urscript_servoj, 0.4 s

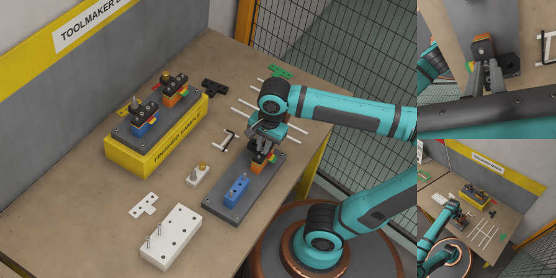R joints -8 -32 125 0 87 106, 331 36 110, 0 0 -100, 99 -15 0, 12. Camera 147 1043 1292, 22 -62 -76, -91 -41 7
servoj([-0.1347, -0.5597, 2.1836, -0.0026, 1.5200, 1.8572])
rq_move(226)

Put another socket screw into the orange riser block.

servoj([-0.1352, -0.5590, 2.1876, -0.0017, 1.5182, 1.8575])
rq_move(255)
